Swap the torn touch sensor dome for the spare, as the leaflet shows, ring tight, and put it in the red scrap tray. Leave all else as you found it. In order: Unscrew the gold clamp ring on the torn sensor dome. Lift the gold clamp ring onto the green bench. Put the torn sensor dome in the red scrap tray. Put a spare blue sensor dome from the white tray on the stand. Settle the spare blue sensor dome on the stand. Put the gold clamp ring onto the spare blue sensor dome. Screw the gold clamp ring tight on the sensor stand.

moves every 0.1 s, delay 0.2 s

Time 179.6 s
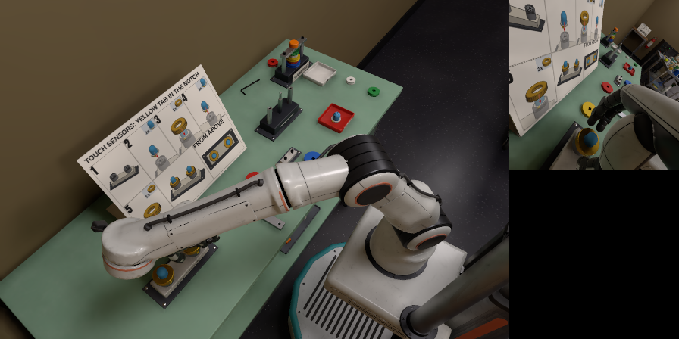C555 R451707341499600500549500587060t522526676i534606678m509607678r486557589l470556583e538625336

R501499501500497500500r500500503
R501499501500492500500
R501499500500486500500
R501499500500480501500
R502499500500474501500l500500501
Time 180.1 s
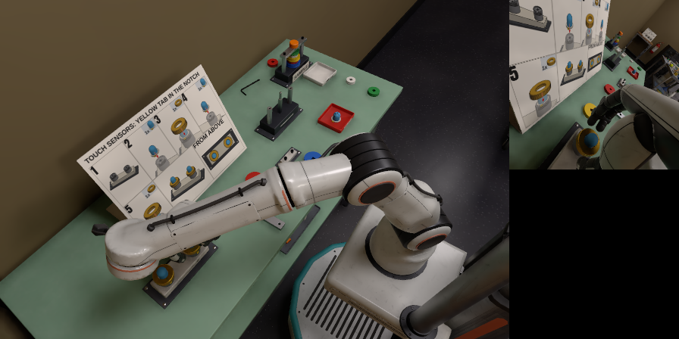C555 R451707342500600500541500591060t522526676i534606678m509607678r486557593l470556584e539624336

R502498501500467500500
R502499500500463500500
R501499500500463501500l501500500
R501499500500463501500
R501498501499463501500
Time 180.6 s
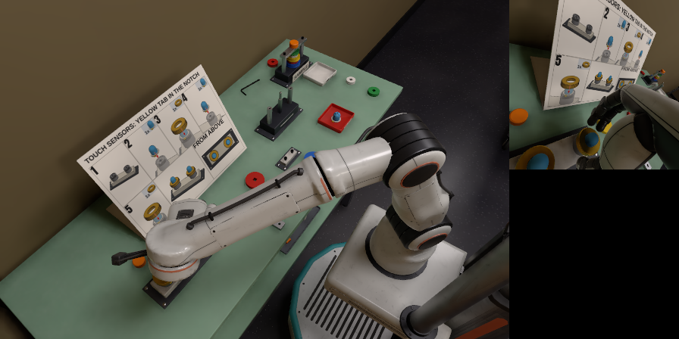C555 R451707342500600500478500598060t522526676i534606678m509607678r486557594l469556585e557614340

R502498501499462501500
R502499501500462502500
R501499501500463502500
R501499501499464501500
R501499501499467501500
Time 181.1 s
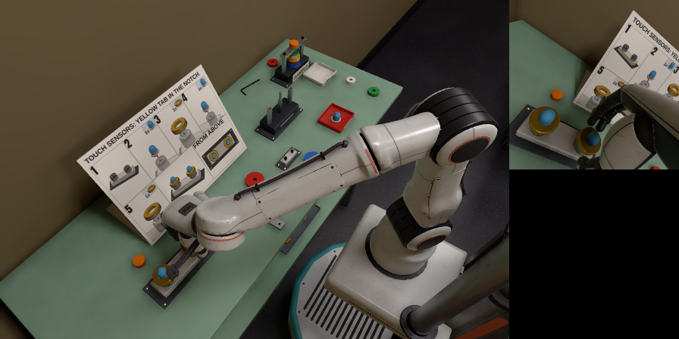C555 R451708342501600500424501565060t522526676i534606678m509607678r486557594l470556585e572609345

R501499501499473502500
R501498501499478502500
R501498502499479501500
R500499502499480501500
R500499502499481501500
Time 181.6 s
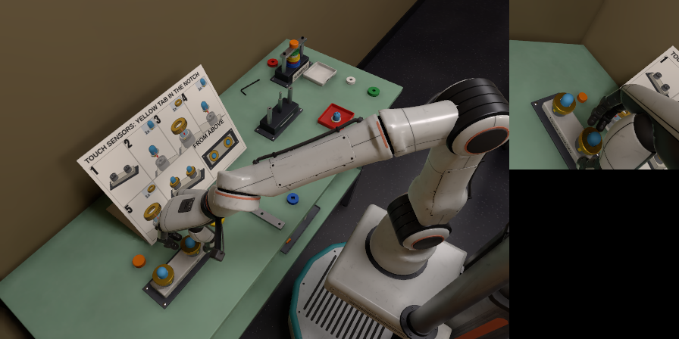C555 R451708342501600500401500517060t522526676i534606678m509607678r486557594l470556585e580607349

R501499502499481500500
R501499502499481500500
R501499501499480500500
R501499501498480500500
R500499501498480500500
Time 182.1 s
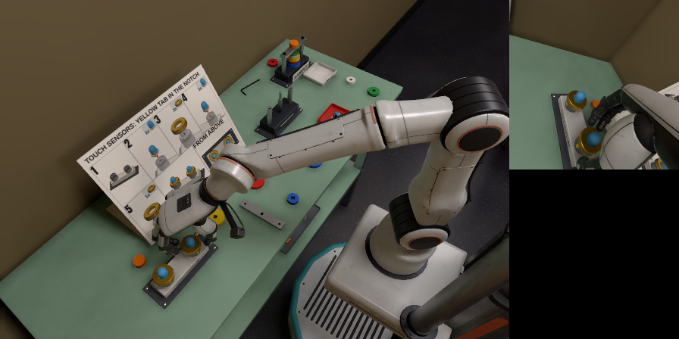C555 R451708342500600501402501480060t522526676i534606678m509607678r486557594l470556585e580607350

R500500501499477500500
R501500501499474500500
R501500501499471500500
R500499501499467500500
R500499501499465499500
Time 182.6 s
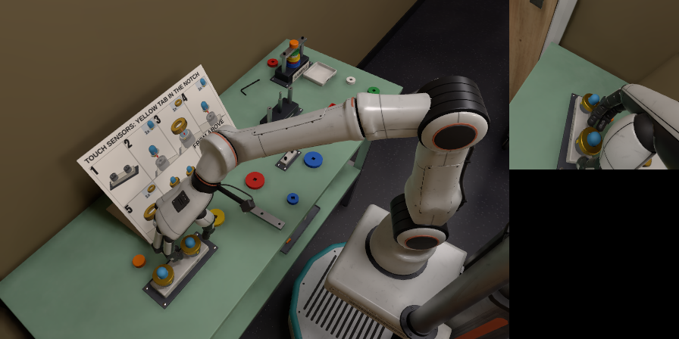C555 R450708342500600501420500440060t522526676i534606678m509607678r486557594l470556585e573609352

R500500501499468499500
R500500501498473499500
R501500501499479498500
R501500501499485498500
R501499500499492499500
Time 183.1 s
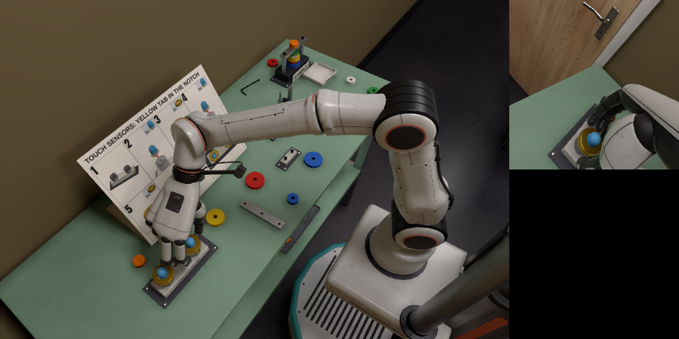C555 R450708342499600500466500406060t522526676i534606678m509607678r486557594l470556585e557613356

hold
hold
hold
Rt499504500i500496500m500494499
hold
Rt500504500i500496500m500495500
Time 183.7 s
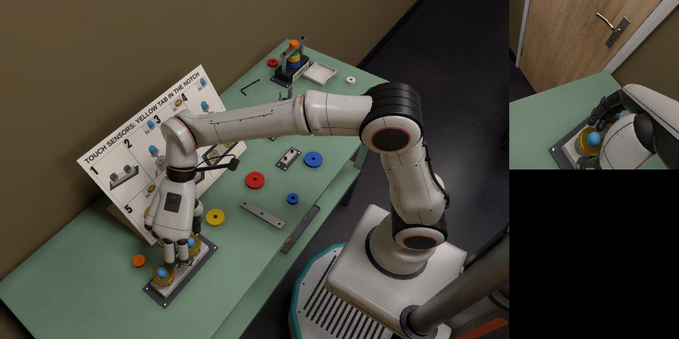C555 R450708342500600500476500403059t522526676i534606678m509607678r486557594l470556585e552616357

Rt500503500i500496500m500496500
Rt500503500i500496500m500496500
Rt500503500i500496500m500495500
Rt500504500i500496500m501500500
Rt500499500i500496500
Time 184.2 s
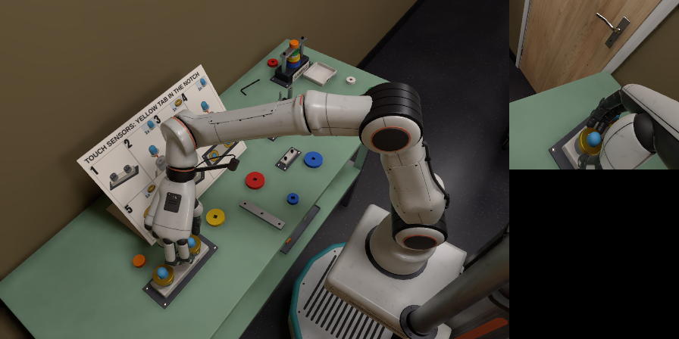C555 R450708342500600500476500403045t521532676i534598678m508598678r486557594l470556585e552616357

Rt500505499i499498499m500497499r500500499l500500499
Rt501512498i499495499m499492498r500500496l500500496
Rt502519496i499492498m499490497l501500496
Rr500500496l501501496
Rt501518496i499491498m500490497r500500496l501501496
Rr500501496
Rr500501496l500501497
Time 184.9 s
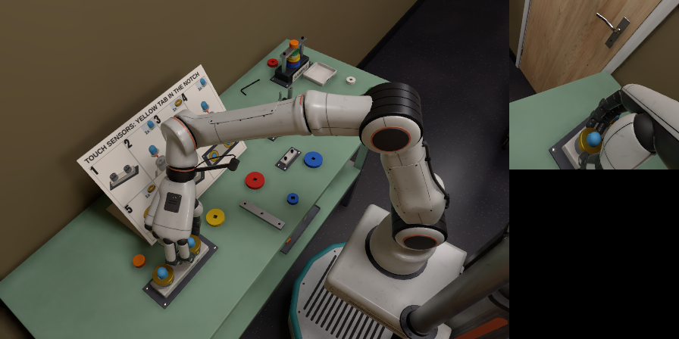C555 R450708342500600500476500403042t522534676i534597678m509597678r486557589l470556580e552616357

Rr500501496l500501497
hold
R501499500500503500500r499501497l500501497
R501500501500508500500
R502500501500515500500r500502498l500501498
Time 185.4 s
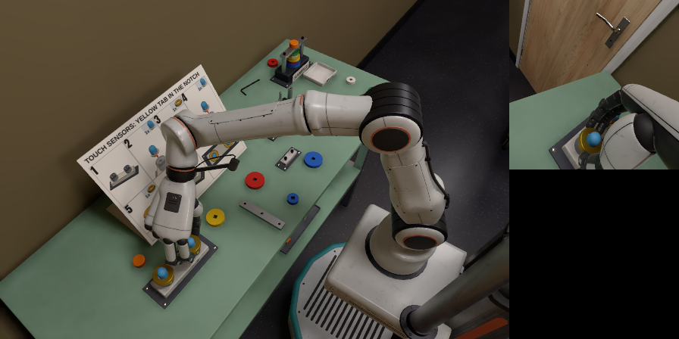C555 R450708342500600500476500403042t521534676i534597678m509597678r486558583l470558575e552616357

R502501501500522500500
R502500501501527500500r500502498
R502500501501528501500
R502500501501528501500
R502500501500528501500
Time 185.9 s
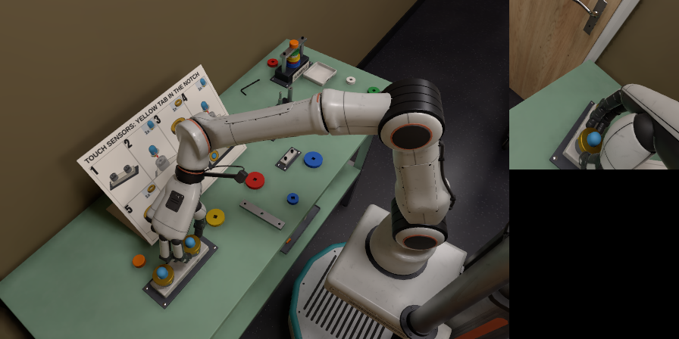C555 R450708342502600499446500416041t521534676i534597678m509597678r486560580l469559572e560612355

R502500501501529501500
R503500501501528501500
R503501501501528501500
R503501502501528500500
R503501502503525500500
